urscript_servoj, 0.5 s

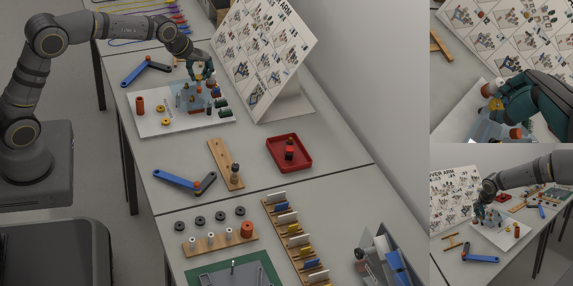R joints -26 21 -7 88 -10 35 20, 566 177 63, 0 0 -100, 99 12 0, 17, tips 8 22 104, 18 51 105, 4 52 105. Torso joints 347. Camera 353 -1159 1134, 14 69 -71, 99 -16 4
servoj([-0.4514, 0.3655, -0.1161, 1.5412, -0.1742, 0.6090, 0.3458])
rq_move(200)
set_thumb([0.008, 0.022, 0.104])
set_index([0.018, 0.051, 0.105])
set_middle([0.004, 0.052, 0.105])
set_torso([0.347])

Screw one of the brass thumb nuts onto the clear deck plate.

servoj([-0.5319, 0.3776, -0.1855, 1.5291, -0.2595, 0.6429, 0.5322])
rq_move(247)
set_thumb([0.021, 0.048, 0.094])
set_index([0.017, 0.038, 0.100])
set_middle([0.004, 0.041, 0.100])
